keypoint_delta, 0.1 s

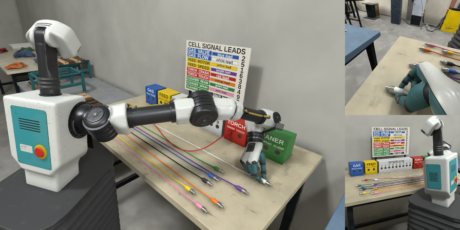R 344 571 673, 33 87 -37, -74 -1 -67, 3, tips 16 34 123, 16 60 124, 7 45 63, -10 43 56, -22 42 51. Base. Camera 587, 0 42 91, 100 -1 0

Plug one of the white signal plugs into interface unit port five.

R500495501496500496503500502t500507498i501494498m500500501r500500500l500500500 B500500500
